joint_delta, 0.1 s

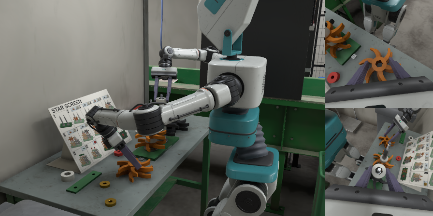R joints 101 50 -91 105 125 -71 -49, 416 -86 238, -11 56 -82, 98 20 0, 50. L joints 73 55 -85 82 114 -94 -113, 396 266 57, -44 -37 -82, -65 76 0, 76. Torso joints 333. Base. Camera -137 1348 630, 34 -90 -27, -93 -36 1

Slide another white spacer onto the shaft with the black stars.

R482502495506485514495490 L500500500501499501500500 B500500500
